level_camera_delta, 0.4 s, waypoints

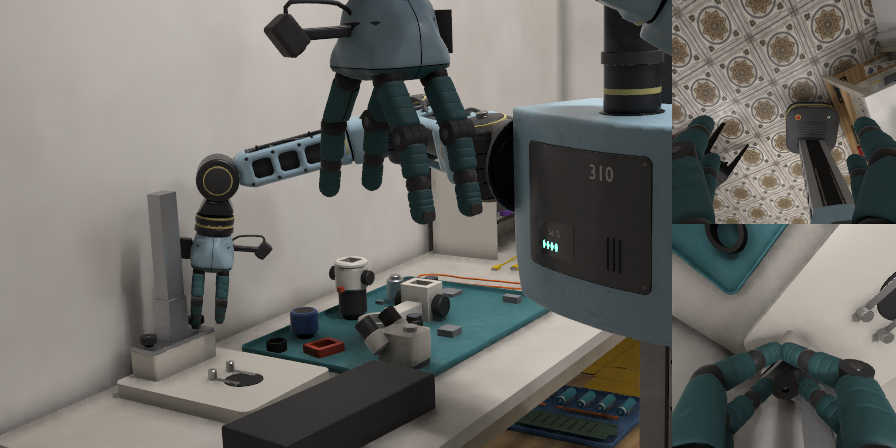R -224 482 1646, -14 99 -1, 10 0 -99, 0, tips 18 -8 127, 19 4 126, -19 18 131, -19 -16 131. L 35 137 771, 0 100 0, -47 0 88, 112, tips 19 66 131, 19 -66 131, -19 -66 131, -19 66 131. Base. Camera 567, -1 20 98, 100 5 0

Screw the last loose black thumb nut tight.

R499497502500483500518t500487503i500516505m500501499r500497500 L500500500 B500500500
